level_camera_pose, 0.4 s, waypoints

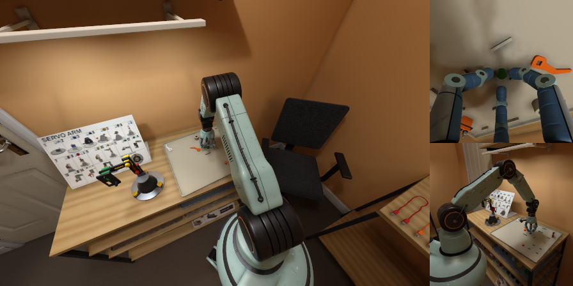R -45 720 627, 1 100 1, -85 0 53, 29, tips 0 -23 147, 19 11 147, -19 11 146. Base. Head -48 48. Camera 1553, 0 74 67, 100 0 0
R489680407501600501415500553029t500500500i500500500m500500500 B500500500 E500500

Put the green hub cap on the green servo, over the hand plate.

R489684407500600501415500553029i499500500m501499500
